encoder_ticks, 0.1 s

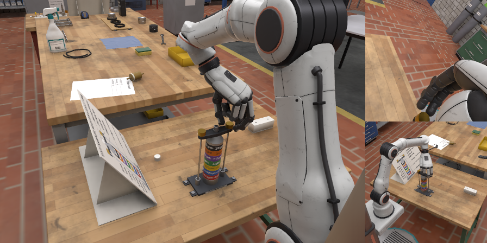R joints 1 20 93 -64 116 100, 531 -113 249, 0 0 -100, -71 -71 0, 30, tips 21 40 177, 34 92 178, 9 92 178, -14 57 93, -30 55 85. Torso joints 505. Base. Camera -100 295 725, 78 -30 -55, -34 -94 3
2055,2274,3107,1320,3368,3184,30,21,40,177,34,92,178,9,92,178,-14,57,93,-30,55,85,505,0,0,2048

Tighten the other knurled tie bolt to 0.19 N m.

2055,2275,3105,1319,3370,3185,30,21,41,177,34,92,178,9,91,178,-14,57,93,-30,55,84,505,0,0,2048
